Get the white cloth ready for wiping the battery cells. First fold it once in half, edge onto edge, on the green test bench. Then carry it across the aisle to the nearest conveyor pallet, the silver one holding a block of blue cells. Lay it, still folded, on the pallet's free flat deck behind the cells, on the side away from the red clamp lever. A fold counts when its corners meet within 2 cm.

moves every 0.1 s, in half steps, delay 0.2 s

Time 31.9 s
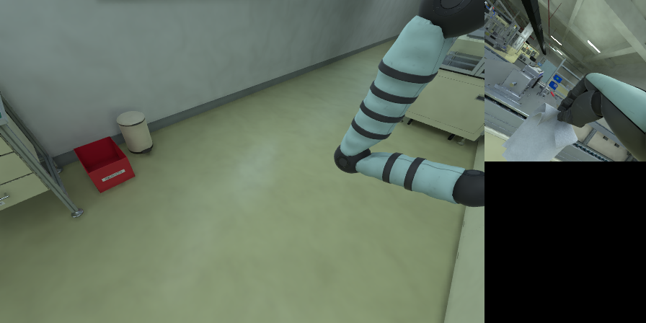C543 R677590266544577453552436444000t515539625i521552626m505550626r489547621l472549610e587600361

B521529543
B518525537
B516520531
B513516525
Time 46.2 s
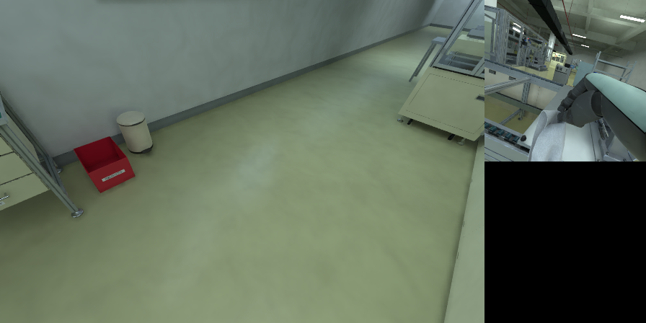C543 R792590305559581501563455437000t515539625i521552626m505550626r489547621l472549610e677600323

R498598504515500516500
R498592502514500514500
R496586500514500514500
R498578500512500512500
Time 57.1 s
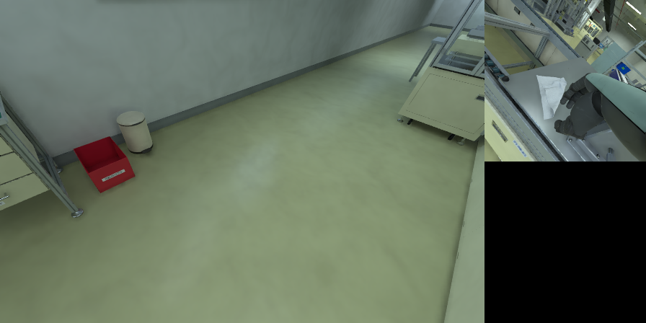C543 R790612279509599495588489455032t515523624i523570625m505570625r487571622l467572609e698597318

R500502500
hold
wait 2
R508500496500496500500t500501500i500499500l500499500
R514504496500492500500
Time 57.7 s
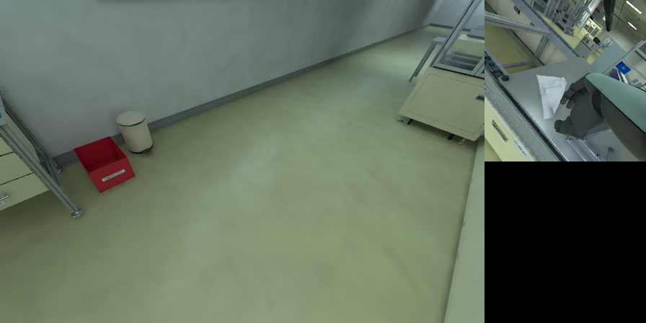C543 R790612279509599495588490454032t515523624i523570625m505570625r487571622l467572609e698597318

R516508497500490502500
R516506501500490500500
R516504501500492500500
R512506502500492500500
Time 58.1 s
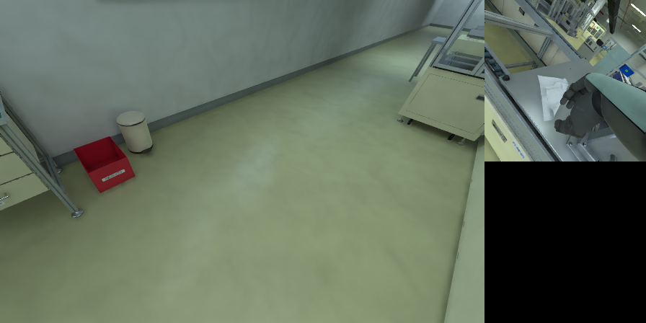C543 R792614278508600495591491459031t515524624i523570625m505570625r487571622l467571609e695597317

R518504503500490500500
R518508501500488502500
R524512501500486502500
R528516501500484502500
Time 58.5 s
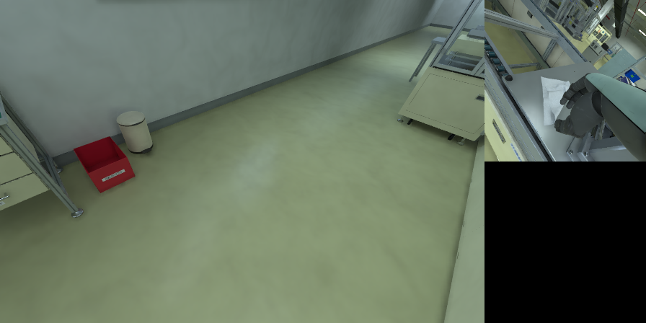C543 R796615278507600495593491465031t515524624i523570625m505570625r487571622l467571609e694598314

R530518499500482502500
R536520497500478502500
R544524496500474504500
R546524496500474504500
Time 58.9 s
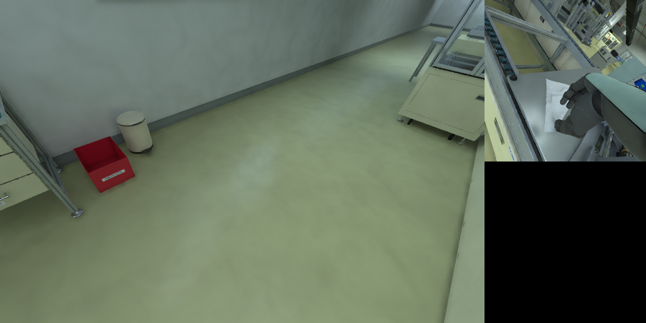C543 R801618277506600495597493477031t515524624i523570625m505570625r487571622l467571609e700595308

R542524499498474502500
R538526499498476502500
R536526497498480502500
R532524495498482502500
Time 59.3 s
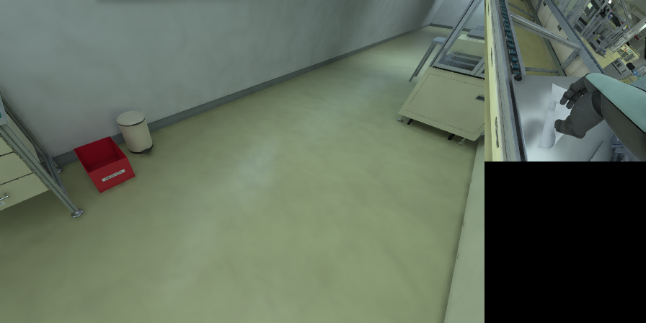C543 R811623277504600495600496497031t515524624i523570625m505570625r487571622l467571609e709590301

R526524499498484502500
R524522499498486502500
R520524499498488500500
R516524497498492500500
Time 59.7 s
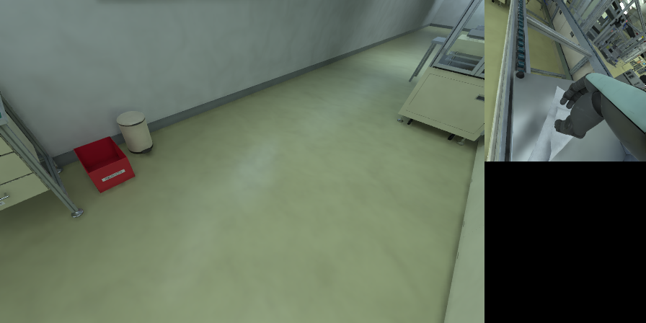C543 R818629276502600494599498511031t515524624i523570625m505570625r487571622l467571609e716586297

R510524500500494500500
R506522500500496500500
R502522498
R502522500
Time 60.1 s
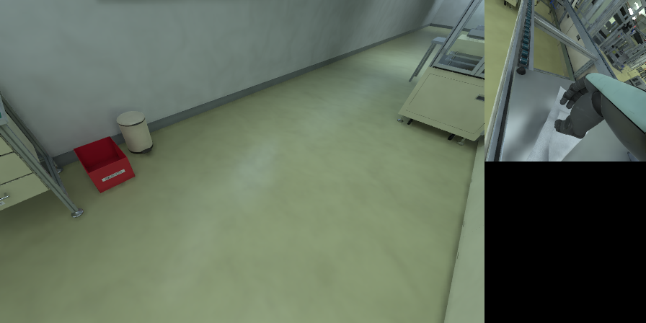C543 R822635276502600494598499519031t515524624i523570625m505570625r487571622l467571609e720583296

R500522500
R498520500
R500518500
R500514500
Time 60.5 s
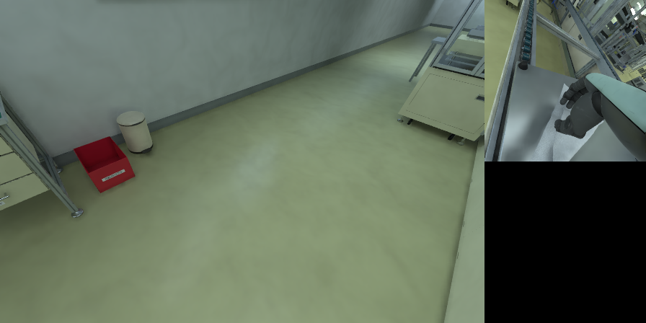C543 R822640276502600493598499519031t515524624i523570625m505570625r487571622l467571609e720583296

R500512500
hold
hold
Rr500499500
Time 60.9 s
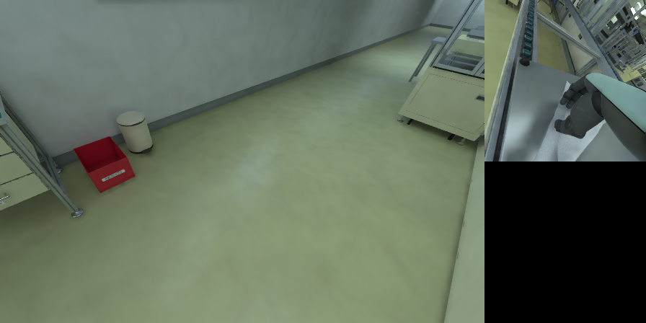C543 R822643276502600493598499519031t515524624i522569625m505570625r487571622l467571609e720584297

Rt500504500i500497500m500496500r500496500l501496500
Ri500496500m500495500r500495500
Rt500504500i500496500m500495500r500495500l501495500
Rt500504500i500496500m500495500r500495500l501496500
Rt500504500i500496500m500495500r500495500l501496500
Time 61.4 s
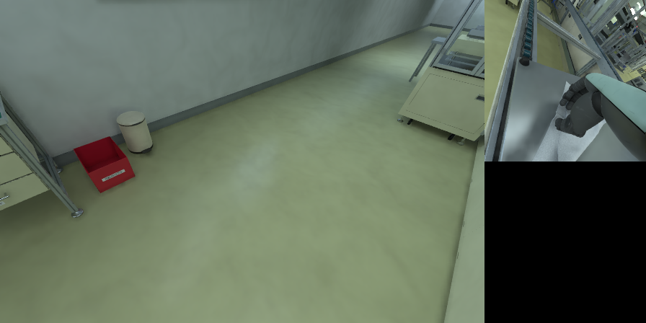C543 R822643276502600493598499519025t515527624i522567625m505567625r487567622l468568609e720584297

Rt500504500i500496500m500495500r500495500l501496500
Rt500504500i500496500m500495500r500495500l501496500
Rt500504500i500496500m500495500r500495500l501496500
Rt500504500i500496500m500495500r500495500l501496500
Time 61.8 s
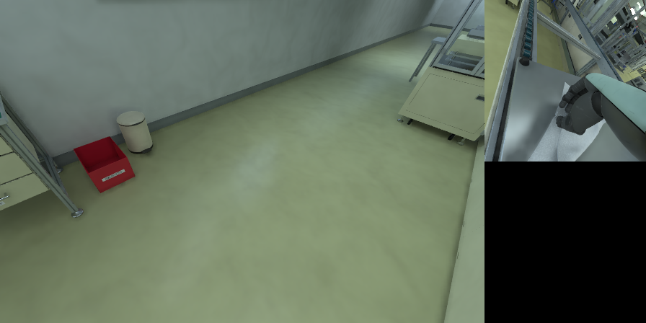C543 R822643276502600493598499519015t515531624i522562625m505561625r488561622l469563609e720584297

Rt500504500i500496500m500495500r500495500l501496500
Rt500504500i500496500m500495500r500495500l501496500
Rt501505500i500496500m500495500r500494500l501496500
Rt501505500i500496500m500494500r501494500l501496500
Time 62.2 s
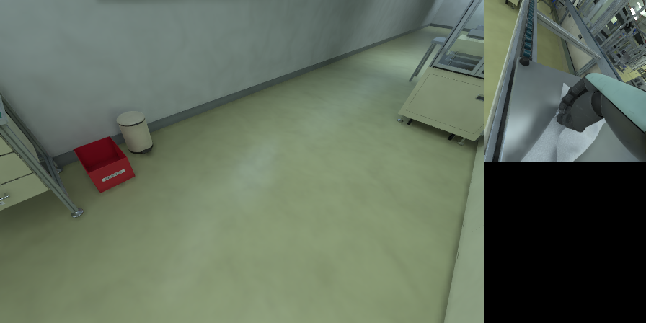C543 R822643276502600493598499519004t514536624i521556625m505554626r489554622l470557609e720584297

Rt501506500i500495500m500494500l501496500
Rt500506500i500495500l501495500
Rt500507499i500494499m500498499
Ri500497499
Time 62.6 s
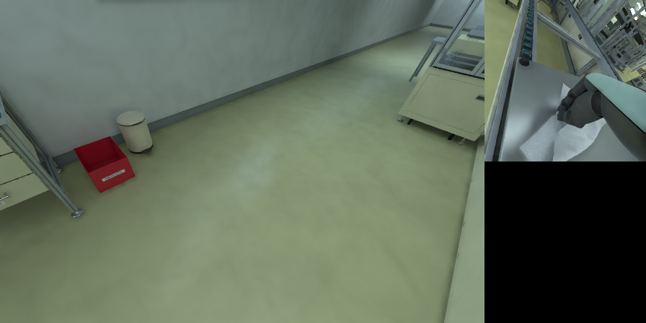C543 R822643276502600493598499519000t515540625i521552626m505548626r489547622l471552609e720584297

Rt501508497i500495498m500498498
Rt501512496i500494498m500496498
Rt502514496i499494498
hold
hold
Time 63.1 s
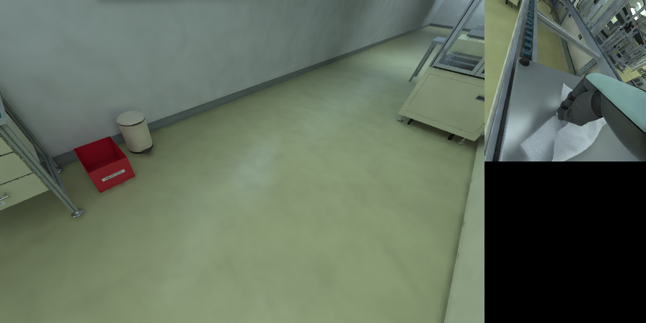C543 R822643276502600493598499519000t514541625i521549625m505547625r489547622l472549609e720584297

Rt502513495
hold
hold
Rt502508497i500497499m500501499r500503500l499503501
Rt501495499i501511502m500514502r499512501l497513501
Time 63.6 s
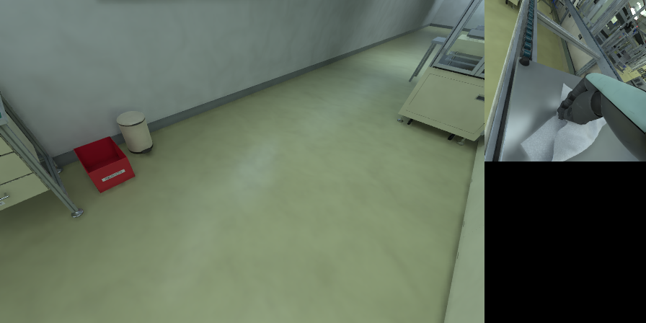C543 R822643276502600493598499519000t514542625i521549625m505547625r489547622l472549609e720584297

Rt501483499i502517501m500521500r498520500l495523501
Rt501480500i502520500m500517500r498522501l497515500
R498506502t500484500i502520498m500515499r499512499l499506499
Rt500493500i502516497m500507500r500505499l499504499
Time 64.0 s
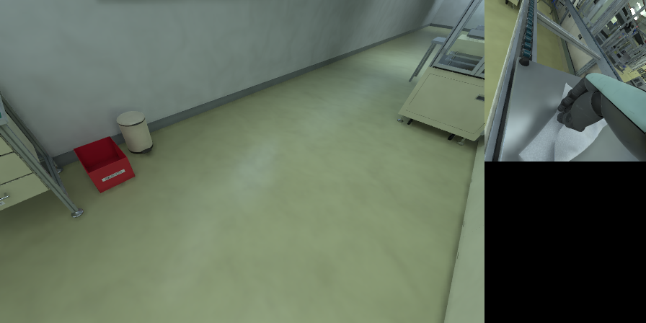C543 R822643275502600493598499519005t515537624i521555627m505559626r488559622l469562611e720584297

Ri501511498m500503500
Ri500503500
hold
Rt501509499i500497501m500499500r500498500l500498500
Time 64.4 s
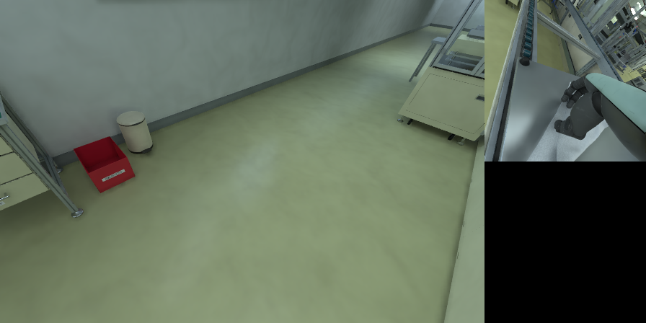C543 R822643276502600493598499519036t515523624i523577623m505571625r487571622l467572610e720584297

Rt502519496i499492500m500496499
Rt503528491i499487498m500493498
Rt502519494r500498500l500498500
Rt500505499i500496500m500496500r500496500l501496500
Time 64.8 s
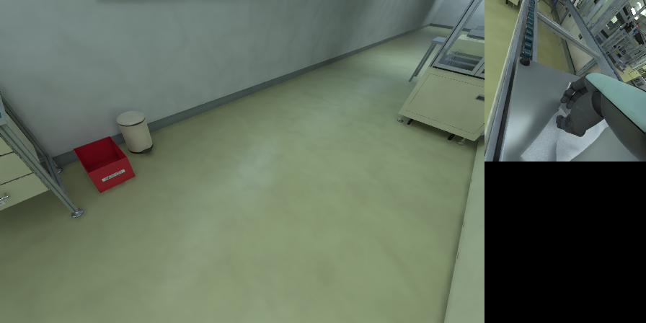C543 R822643276502600493598499519019t516536622i523571624m505569624r487570621l467570610e720584297

Rt499494504i500502501r500496500l501496500
Rt498491504m500499501r500496500l501496500
R500502498502498500500t499492503i500503501r500496500l501497500
R500504498508498502500t499494502l501497500
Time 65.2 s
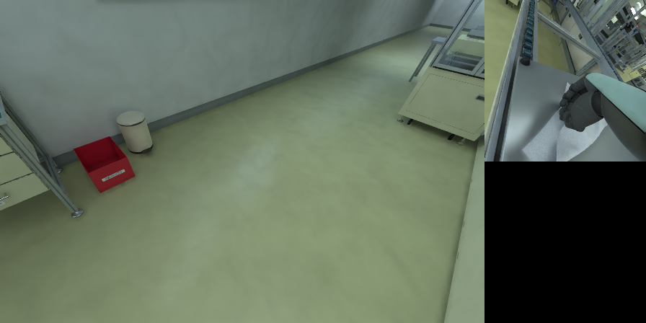C543 R822643276502600493598499519005t517544620i522565624m505563624r488566621l468566610e720584297

R500504498510500504500t500495502i500503501m500500501
Rt500496502i500503501m500501501
Rt500496501i500503501
hold
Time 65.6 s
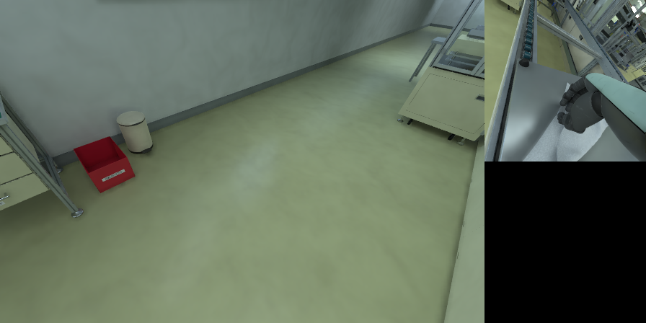C543 R822643275501600498598499520012t516537623i522566624m505562624r488562621l469563610e722582294

Rt500497501m500501501r500499500
hold
Rt499494501i500505501m500505501r500503501l499503501
Rt499483502i501512501m500514502r499513501l497513502
Rt500474501i502517501m500518501r498522500l496519501
Rt500476500i501516500m500519500r498517500l496518499
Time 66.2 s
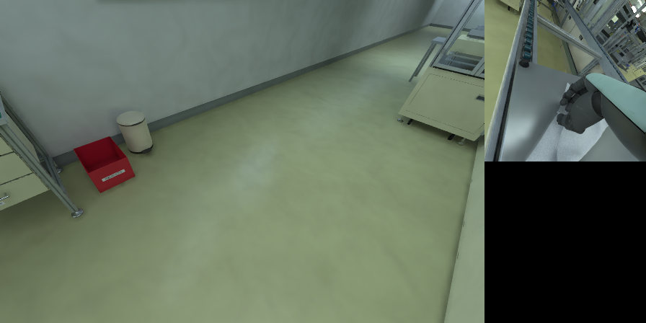C543 R822643275501600498598499520016t515535623i522568625m505563624r488562622l468564610e722581294

Rt500478499m500519499r499513499l498511498
Rt500482499m500515500
Rt501486499i500501500m500511500
Rt501490499m500507500l500502499
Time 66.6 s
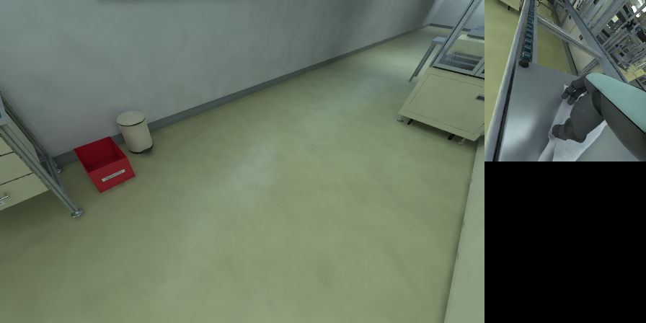C543 R822643275501600498598499520054t515514624i524586626m505581625r486583622l464584610e722581294

Rt500492499
Rt500512501i500494500m500497501r500497500l500499499
Rt501531500i499486500m500490501r500495500l500498499
Rt503547493i498478498m500485500
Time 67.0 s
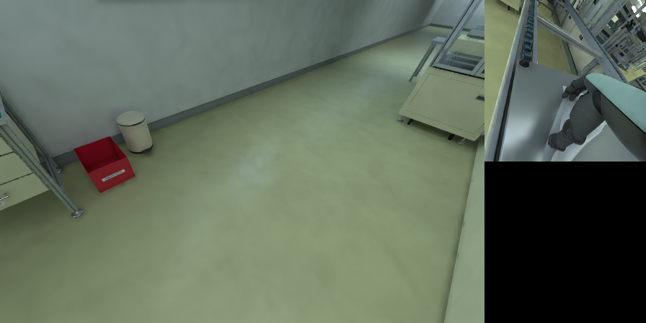C543 R822643275501600498598499520077t515498623i524588625m505592624r486588622l464585610e722582294

Rt503541490i498480497m500485499r500496500l500498499
Rt502522492i499484496m500485498r501494500l501496499
Rt500501501i499492499m500488500r501491500l502492500
Rt498490505i500499501r501490500l502491500
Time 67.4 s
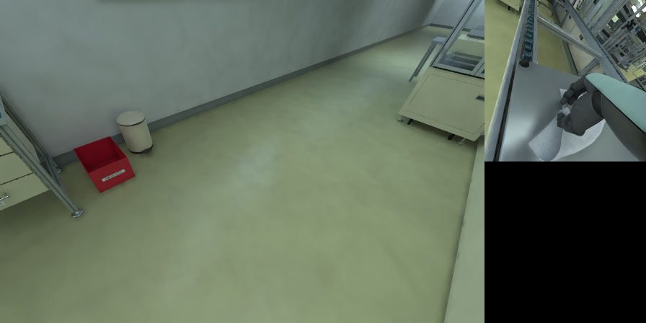C543 R822643276501600498598499520016t517542619i522566624m505578624r486582622l465582610e722581294

Rt498489506r501489500l502490500
Rt499491503i500502501m500498501r501489500l502490500
Rt499493502i500502501r501490500l502491500
Rt499494502i500502501m500500501l501494500
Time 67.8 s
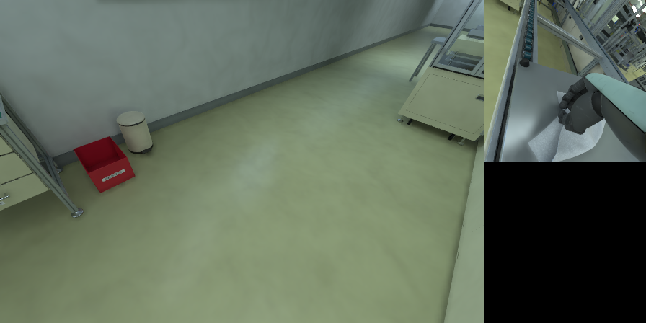C543 R822643276501600498598499520009t516539621i522560623m505566623r487570622l467571610e722581294

Rt499494502i500502501
Rm500501501
Rr500499500l500499500
Rt500495501i500501501m500500501l500499500
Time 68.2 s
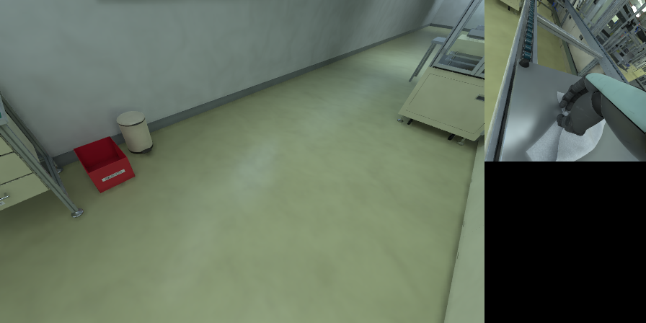C543 R822643276501600498598499520015t515533623i522562624m505565624r488560622l469562610e722581294

Rr500499500l500499500
hold
Rt500497501r500499500l500499500
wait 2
R496494500502502500500t500497501i500502500m500501500r500502500l500502500
R496476500504504498500t500494501i501506500m500504500r499507500l499507500
R498464500502504496500t500494500i501507500m500505500r499510500l498507500
R500462498502506496500t500495500i501506500r499509500l498508500
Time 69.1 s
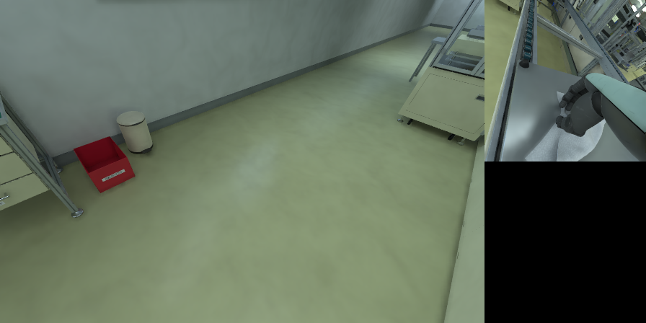C543 R822642276501600499598499519019t515530624i522563625m505565625r488559622l469560610e722582294

R494464500502510496500l499506500
R488464498502512496500
R474466501502514498500m500501500
R462466497500520496500
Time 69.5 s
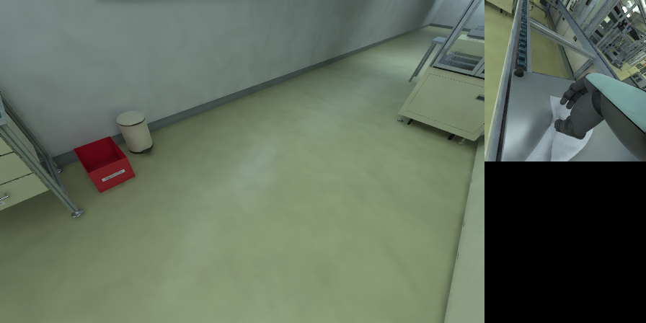C543 R821634275504600500599496514031t515524624i523570625m505570625r487570622l467570610e719583295

R446466498500524496500
R434468498500528496500
R428468495500530496500
R422470497500532496500
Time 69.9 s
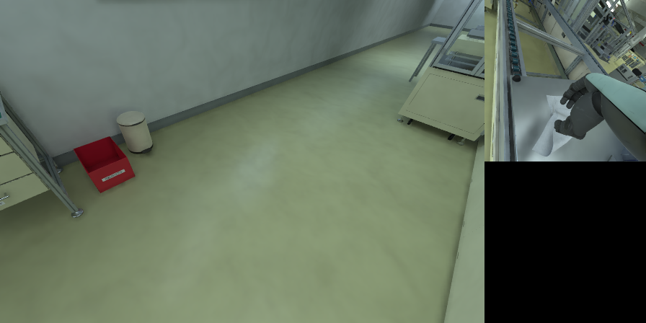C543 R813626275507600500600493499032t515523624i523570625m505571625r487570622l467571610e710589299

R446480496500524498500
R480494501
R502498498
hold
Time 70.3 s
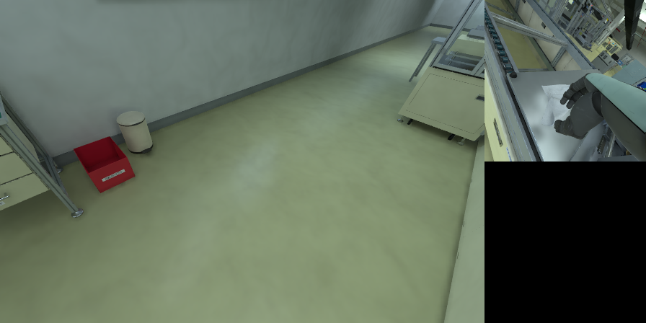C543 R798620275510599498597490478032t515523624i523570625m505571625r487570622l467571610e696596307

R500502500l500499500
R514514494500490502500t500503500i500499500
R530528487500478506500t500500501i500501500
R537534483500474508500t500504500i500499500m500499500
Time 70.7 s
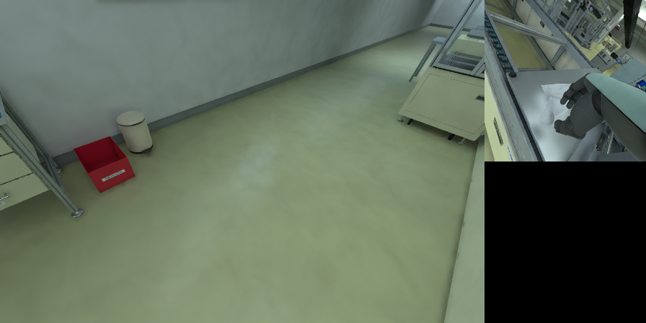C543 R798620274510599498597490477032t515523624i523570625m505571625r487570622l467571610e697596307

R537536485502474508500t500499500i500500501
R536536487502474508500t500499500
R535534485500474508500
R524522491500482506500
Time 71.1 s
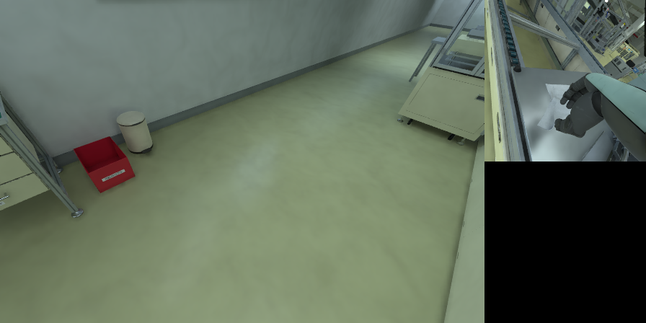C543 R805627271505600500600495495029t515525624i523570625m505570625r487570622l467571610e706591299

R508508498i500500499
R498502500
hold
hold
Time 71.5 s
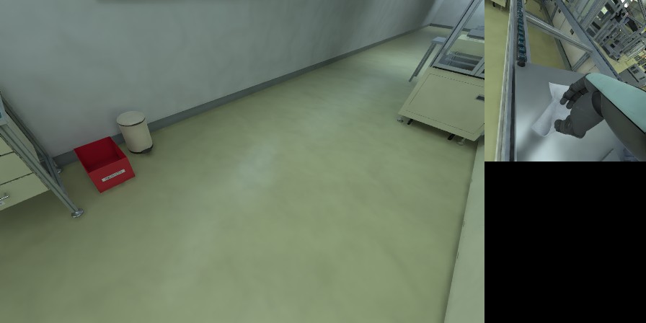C543 R810632269500600500600500509031t515524624i523570626m505570625r487570622l467571610e713586293

hold
hold
R500498500
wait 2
R508516494t500501500r500499500
R514530490i500499500
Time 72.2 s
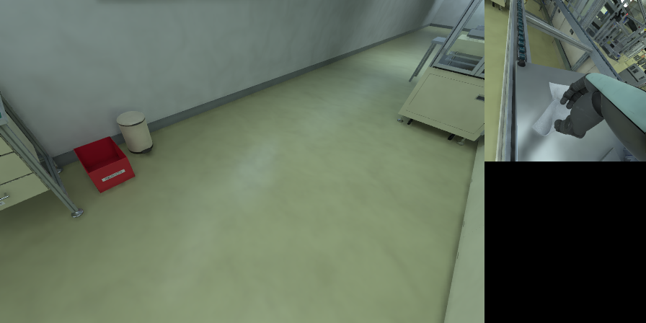C543 R810632269500600500600500508031t515524624i523570625m505570625r487570622l467571610e713586293

R510530492
R504526496
R500524498
R500522500
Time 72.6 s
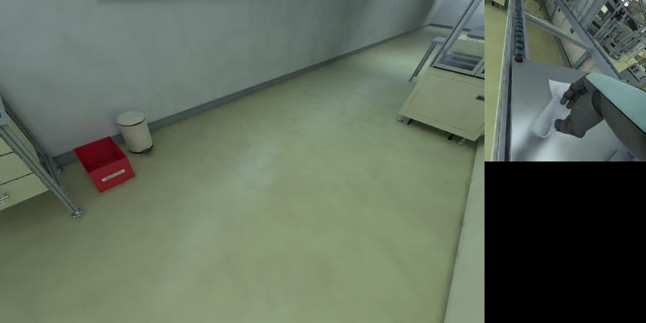C543 R812637268500600501600500508030t515525624i522569625m505570625r487570622l467571610e714586293

R500518500
R500514502
R500508500
hold
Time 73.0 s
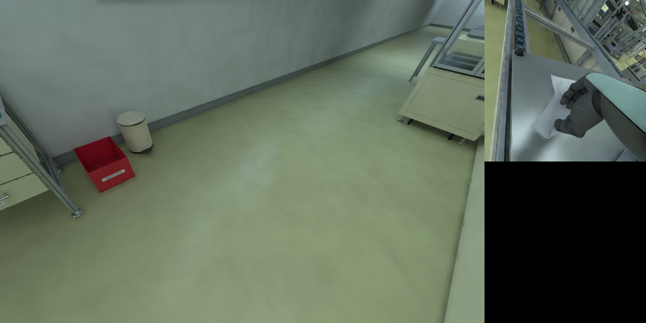C543 R812642267500600501600500508030t515525624i522569625m505570625r487570622l467571610e714586293

hold
Ri500500501
Rt500499500
R498498500
R500486500500496498500i500501500
R504478500500492498500
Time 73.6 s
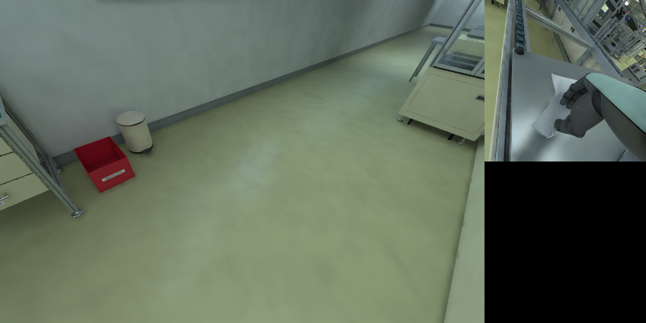C543 R812643267500600500600499508030t515525624i522569626m505570625r487570622l467571610e714586294

R512484496500484496500
R514496496502478494500
R508502496502486496500
R504508498500494498500
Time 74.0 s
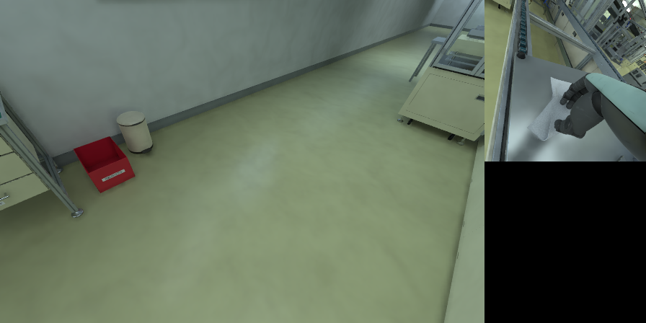C543 R813639267502600500599498515031t515524624i522570626m505570625r487570622l467571610e715584291

R500516502
R500516500
R500512500
R500504500
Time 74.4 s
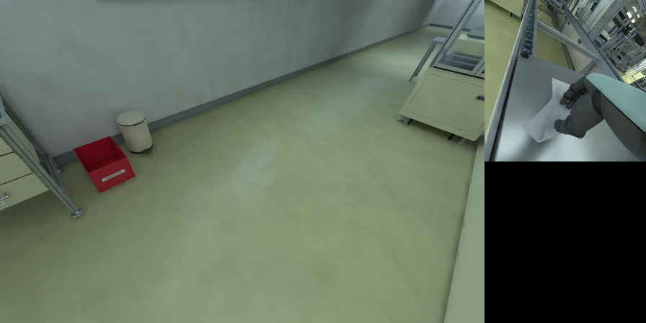C543 R815641267504600501597495522031t515524624i522570626m505570625r487570622l467571610e717582289

Rt500501500
hold
hold
R500502500500500502500t500501500i500498500m500500501l500499500
R500502500500500504500t500504500i500495500m500496501r500496500l501496500
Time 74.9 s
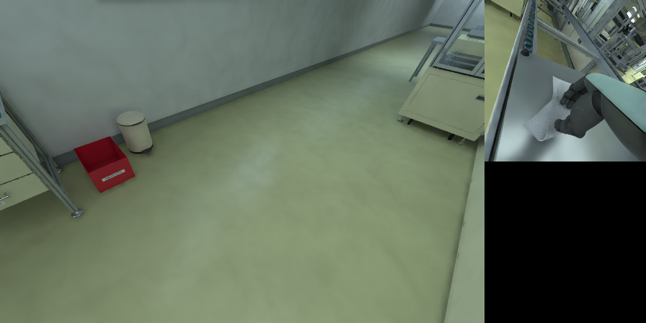C543 R815642267505600501597495522030t515524624i522570626m505570625r487570622l467571610e717582289

Rt500505500i499494500m500495500r500495500l501495500
Rt500505500i499494500m500494500r500495500l501495500
Rt500505500i499494500m500494500r500495500l501494500
Rt500504500i499494500m500495500r500495500l501494500
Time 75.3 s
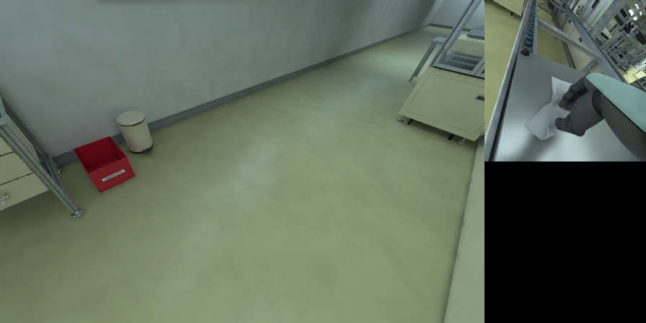C543 R815642267503600501597497522022t515528624i522565626m505566625r488566622l468566610e718582289

Rt500505500i499493500m500494500r500495500l501494500
Rt500505500i499493500m500494500r500495500l501494500
Rt500505500i499493500m500494500r500495500l501494500
Rt500505500i499493499m500494500r500495500l501494500
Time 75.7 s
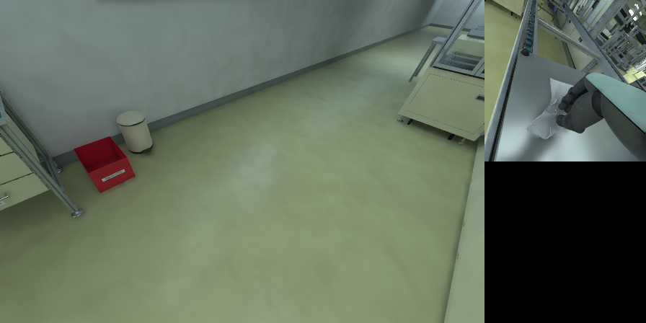C543 R815642267503600501597497522009t515534625i521557626m505558626r488559622l469559610e718582289

Rt500506500i499492498m500494500r500495500l501494500
Rt500508499m500494499r500495500l501494499
Rt500509499m500494499r500495500
Rt501509498m500498499r500495500
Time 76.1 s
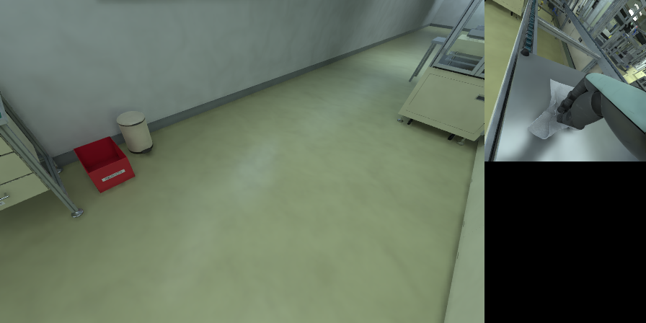C543 R815642267503600501597497522000t515536626i521550626m505552626r489553622l471551610e718582289

Rt501513496i499493498m500497498
R498504502t502517495i499491497m500495498
Rt502516495m500495498
R498500502502502502500
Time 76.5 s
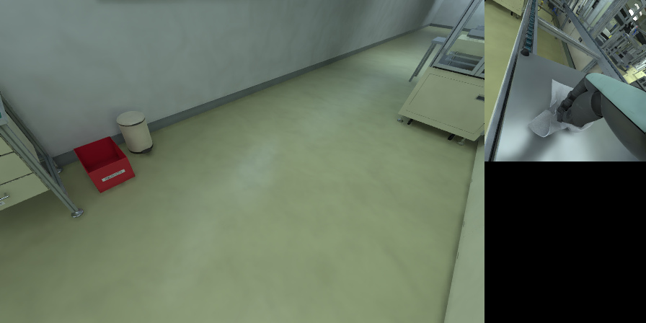C543 R815642267503600501597497522000t514537626i521550626m505551626r489548622l472548609e718582289

R498478502510510502500
R500454500520518501500
R502442500526524501500
R502442502528526501500
